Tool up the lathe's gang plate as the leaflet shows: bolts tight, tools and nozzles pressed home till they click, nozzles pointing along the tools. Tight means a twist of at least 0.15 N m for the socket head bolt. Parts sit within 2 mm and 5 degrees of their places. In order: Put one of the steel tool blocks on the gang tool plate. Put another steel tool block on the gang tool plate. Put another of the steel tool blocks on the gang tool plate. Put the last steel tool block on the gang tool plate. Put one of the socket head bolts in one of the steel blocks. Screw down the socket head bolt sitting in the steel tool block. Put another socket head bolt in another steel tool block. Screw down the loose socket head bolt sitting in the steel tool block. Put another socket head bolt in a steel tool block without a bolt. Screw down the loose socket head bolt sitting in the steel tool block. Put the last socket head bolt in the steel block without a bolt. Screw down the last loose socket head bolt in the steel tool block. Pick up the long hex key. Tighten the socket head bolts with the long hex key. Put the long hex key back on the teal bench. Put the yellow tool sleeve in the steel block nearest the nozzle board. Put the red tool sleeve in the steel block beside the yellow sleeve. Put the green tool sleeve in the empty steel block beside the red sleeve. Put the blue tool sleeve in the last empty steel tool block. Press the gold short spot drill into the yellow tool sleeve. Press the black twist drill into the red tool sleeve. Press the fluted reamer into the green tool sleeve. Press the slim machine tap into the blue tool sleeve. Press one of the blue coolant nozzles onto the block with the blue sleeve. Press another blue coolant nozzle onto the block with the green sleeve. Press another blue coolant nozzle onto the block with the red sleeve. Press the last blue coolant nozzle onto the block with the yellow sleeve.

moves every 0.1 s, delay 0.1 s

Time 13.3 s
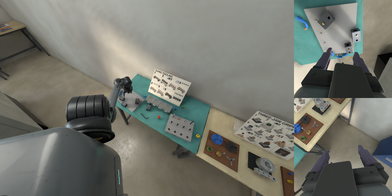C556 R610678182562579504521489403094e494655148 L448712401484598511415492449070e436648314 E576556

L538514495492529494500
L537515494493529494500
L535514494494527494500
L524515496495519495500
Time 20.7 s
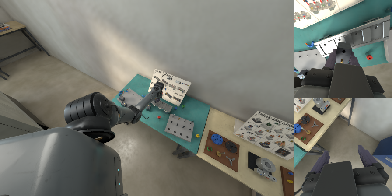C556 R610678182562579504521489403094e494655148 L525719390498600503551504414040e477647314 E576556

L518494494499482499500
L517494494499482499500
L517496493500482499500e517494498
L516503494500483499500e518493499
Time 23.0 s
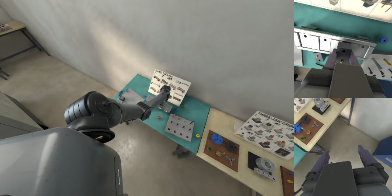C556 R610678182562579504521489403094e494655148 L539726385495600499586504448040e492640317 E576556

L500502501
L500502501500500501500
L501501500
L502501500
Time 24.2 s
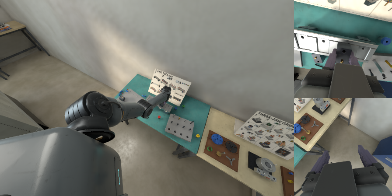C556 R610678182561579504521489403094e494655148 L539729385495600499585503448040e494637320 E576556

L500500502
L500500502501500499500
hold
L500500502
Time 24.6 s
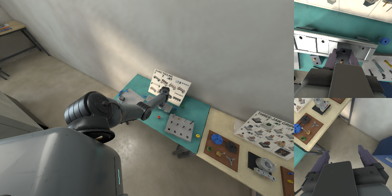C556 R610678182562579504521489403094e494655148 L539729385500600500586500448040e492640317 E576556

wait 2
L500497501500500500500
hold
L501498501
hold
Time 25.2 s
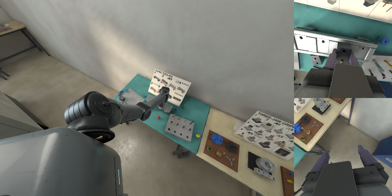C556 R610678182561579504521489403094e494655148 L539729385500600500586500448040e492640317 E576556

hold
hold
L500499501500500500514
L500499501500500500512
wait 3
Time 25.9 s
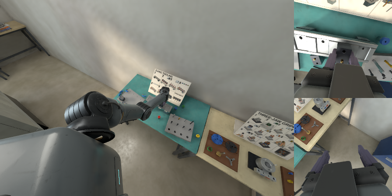C556 R610678182562579504521489403094e494655148 L539729385500600500586500448044e492640317 E576556

hold
L500495499500500500500
L499483500
L498475500500503500518
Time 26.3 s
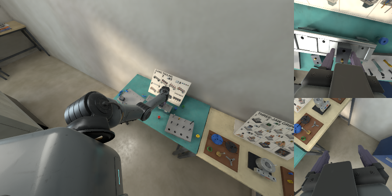C556 R610678182562579504521489403094e494655148 L539727385500600500586500448052e492640316 E576556

L496474499500508500500
L494480498500513500500
L493492498500516500500
L492501499499518500500
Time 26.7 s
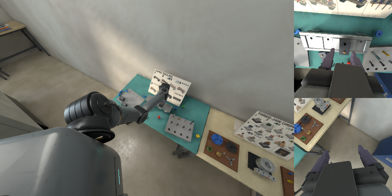C556 R610678182561579504521489403094e494655148 L537717385500600501577500436060e487645313 E576556

L492503499499519500500
L492502499500518500500
L492502499500518500500
L492503499500518500500
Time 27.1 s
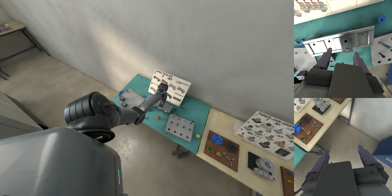C556 R610678182562579504521489403094e494655148 L533718384500600500556500417070e482647312 E576556

L493502499500518500500
L493503499500519500500
L492503499500518500500
L492502499500518500500
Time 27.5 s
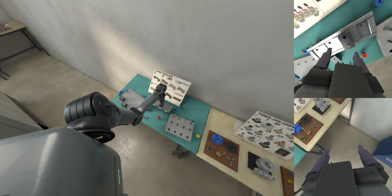C556 R610678182562579504521489403094e494655148 L530719384500600500530500405070e479648311 E576556

L492503499500518500500
L493503499500518500500
L493502499500518500500
L492502500500517500500
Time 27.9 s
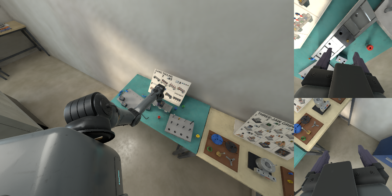C556 R610678182562579504521489403094e494655148 L527720383500600500502500400070e475649311 E576556

L492502500500516500500
L493502499500517500500
L493503499499517500500
L493503499499518500500
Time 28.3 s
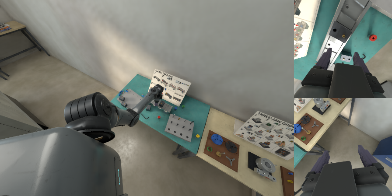C556 R610678182562579504521489403094e494655148 L523721383500600500476500403070e473650310 E576556

L493502499500518500500
L492502499500518500500
L492503499500518500500
L492503499500518500500
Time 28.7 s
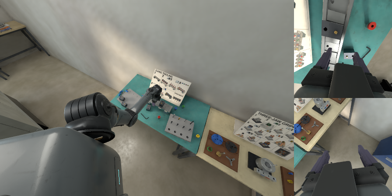C556 R610678182562579504521489403094e494655148 L520722383500600500450499413070e470651311 E576556

L492502499500518500500
L493502500500518500500
L493502500500516500500
L493502499499516500500
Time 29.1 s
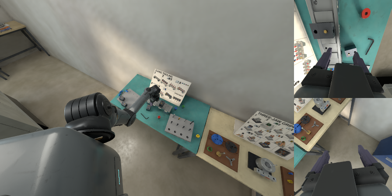C556 R610678182562579504521489403094e494655148 L517724382500600500428500431070e467651311 E576556

L493503499499517500500
L493503499500518499500
L492502499500518499500
L492502499500518500500
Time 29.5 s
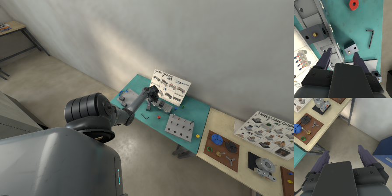C556 R610678182562579504521489403094e494655148 L514725382500600499412500452070e465651312 E576556

L492502499500518500500e495500501
L492503499500518500500e495500501
L493503499500518500500e494499503
L493502500500518500500e494499504
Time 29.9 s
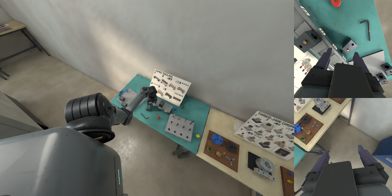C556 R610678182562579504521489403094e494655148 L510726381500600499402500479070e462651313 E576556

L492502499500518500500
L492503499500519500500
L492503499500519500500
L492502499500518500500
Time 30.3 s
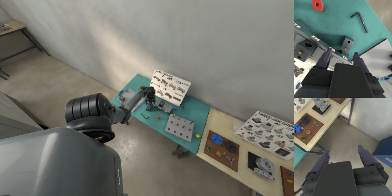C556 R610678182561579504521489403094e494655148 L507727381500600500400500508070e459650315 E576556

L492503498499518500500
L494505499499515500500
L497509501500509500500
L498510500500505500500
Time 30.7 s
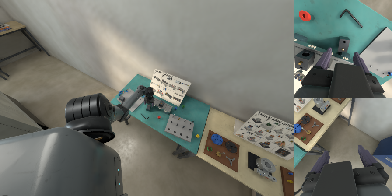C556 R610678182562579504521489403094e494655148 L504729380500600499405500532070e455649318 E576556

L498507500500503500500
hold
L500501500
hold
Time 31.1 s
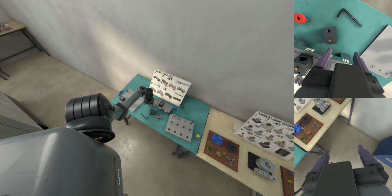C556 R610678182562579504521489403094e494655148 L503732380499600499406500535070e454648319 E576556

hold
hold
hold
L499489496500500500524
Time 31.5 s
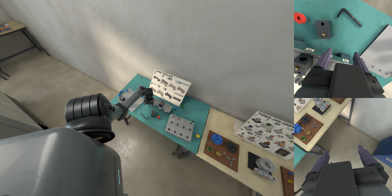C556 R610678182562579504521489403094e494655148 L503732380499600499406500535070e454648319 E576556

L498478493
L497469490e512510478
L496463489e527511469
L496470490e531509470
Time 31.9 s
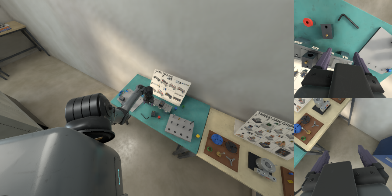C556 R610678182562579504521489403094e494655148 L502720377500600500406500535078e456651313 E576556

L497481493e526505477
L497490496
L499496498
hold
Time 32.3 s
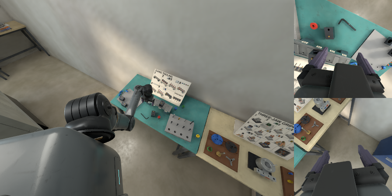C556 R610678182562579504521489403094e494655148 L501713375500600500406500535094e466653303 E576556

hold
hold
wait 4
L506506494500498500476
L513513488500495500500
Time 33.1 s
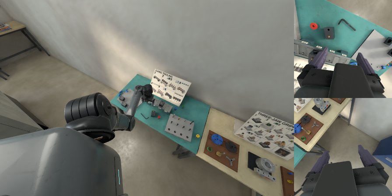C556 R610678182562579504521489403094e494655148 L501713374500600500406500535094e467653303 E576556

L519520482500493500500
L523524480501492499500
L524526479501491499500
L522526479500492499500
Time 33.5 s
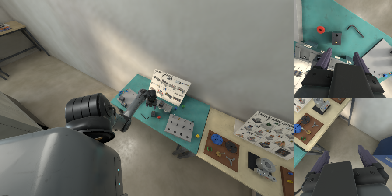C556 R610678182562579504521489403094e494655148 L510722366499600500403499524070e460654303 E576556

L515522487500495499500
L506516495
L501509499
L501504499e499501497
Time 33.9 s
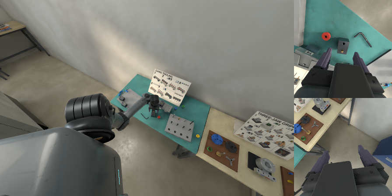C556 R610678182562579504521489403094e494655148 L515731362500600500402500518070e456654305 E576556

L501501499500500500500
hold
hold
hold
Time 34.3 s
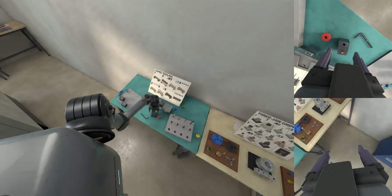C556 R610678182562579504521489403094e494655148 L516732361500600500402500518070e456654304 E576556

L500508501500500500486
L499515501
L499517501
L500516500
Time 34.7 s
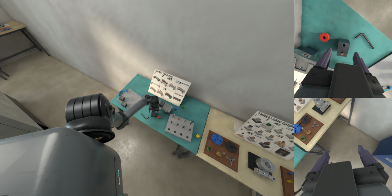C556 R610678182562579504521489403094e494655148 L515736362500600500402500518070e456653306 E576556

L500515500
L500514500
L500513500
L501511500
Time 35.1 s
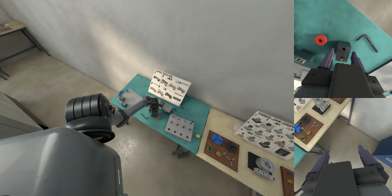C556 R610678182562579504521489403094e494655148 L516743362500600500402500518056e456652310 E576556

L500507500
L500503500
hold
hold
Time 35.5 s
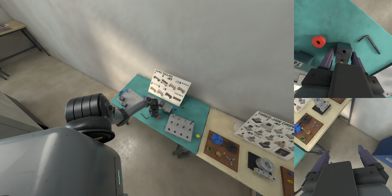C556 R610678182562579504521489403094e494655148 L516745362500600500402500518056e456652311 E576556

L500500500500500500460
L500500500500500500460
L500500500500500500460
hold
L500500500500500500460
L500500500500499500490
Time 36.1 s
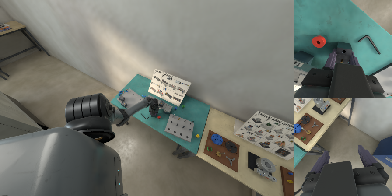C556 R610678182562579504521489403094e494655148 L516745362500600500402500518040e456652311 E576556

L500500500500499500490
L500500500500500500490
hold
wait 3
L500486500
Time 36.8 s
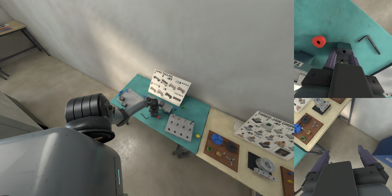C556 R610678182562579504521489403094e494655148 L516745362500600500401500517040e456652311 E576556

L500473500500499500500
L503470501501494500500
L505473499500487500500
L506481498500483499500
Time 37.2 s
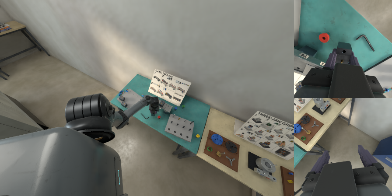C556 R610678182561579504521489403094e494655148 L516736361500600500401500510040e455653307 E576556

L506490498500482500500
L504494498500482500500
L506493497500482500500
L506494497500482500500
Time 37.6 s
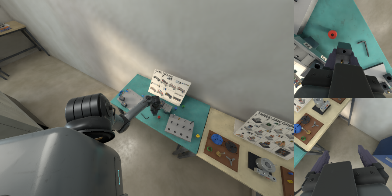C556 R610678182562579504521489403094e494655148 L518732360500600500402500483040e458655302 E576556

L507494498500482500500
L506494500500481500500
L507493500501481500500
L507494500501482500500
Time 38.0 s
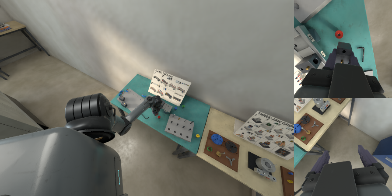C556 R610678182562579504521489403094e494655148 L521730359500600500411500455040e460655299 E576556

L508494500500482500500
L508493502500482500500
L508493502500482500500
L508494502500483500500
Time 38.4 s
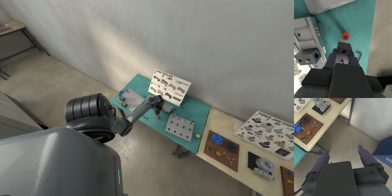C556 R610678182562579504521489403094e494655148 L524728359500600500427500432040e462655297 E576556

L509495503500484500500
L509494503500483500500
L508494503500482500500
L509494503500482500500
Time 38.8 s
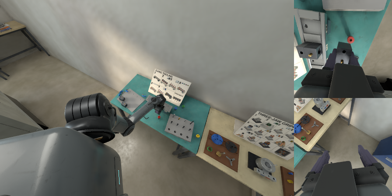C556 R610678182562579504521489403094e494655148 L528726360499600500448500415040e465655297 E576556

L510494504500482500500
L510493504500482499500
L509493504501482499500
L509494504501482500500
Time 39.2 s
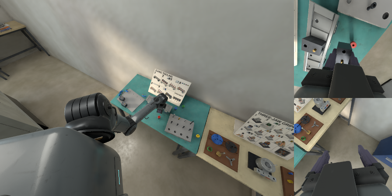C556 R610678182562579504521489403094e494655148 L532725362500600500473500404040e469654298 E576556

L509494504500482500500
L509494504500483500500
L509494504500484500500
L509494504500483500500
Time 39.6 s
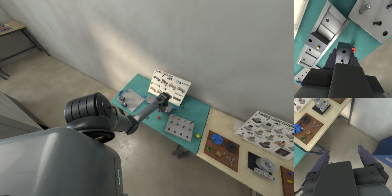C556 R610678182562579504521489403094e494655148 L535723363500600500500500400040e472653299 E576556

L510493505500482500500
L511493506500482500500
L511493507500482500500
L512494507500482500500
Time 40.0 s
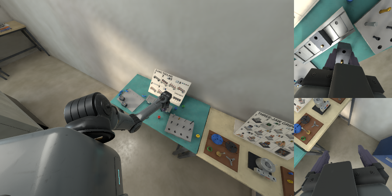C556 R610678182562579504521489403094e494655148 L540721365500600500528500404040e476652302 E576556

L512494508500482500500
L512493508500482500500e517492506
L512493509500481500500
L514493509500481500500
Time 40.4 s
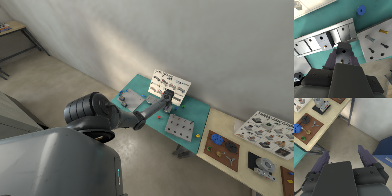C556 R610678182562579504521489403094e494655148 L545719369500600500554500416040e483649305 E576556

L513493511501482500500
L513493511501482500500
L513495510500482500500
L513501510500483499500
